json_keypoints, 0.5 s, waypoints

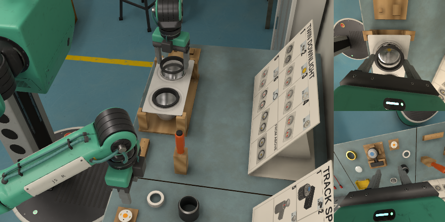R 501 -472 1033, 0 1 -100, 0 100 1, 50. L 492 87 925, 0 0 -100, 98 -17 0, 84. Base. Camera 738 -957 1868, -18 65 -74, 98 19 -6
{"right": {"points": [501.2, -472.9, 1152.8, 501.3, -507.0, 1032.6, 501.3, -437.3, 1033.0]}, "left": {"points": [491.4, 86.9, 1045.4, 543.2, 77.4, 925.5, 440.4, 95.6, 925.2]}, "base": [0.0, 0.0, 0.000]}

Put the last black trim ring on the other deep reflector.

{"right": {"points": [501.1, -472.7, 1152.9, 501.2, -506.9, 1032.7, 501.2, -437.2, 1033.1]}, "left": {"points": [491.6, 85.0, 1032.7, 539.7, 77.2, 912.5, 442.7, 94.2, 912.9]}, "base": [0.0, 0.1, 0.000]}
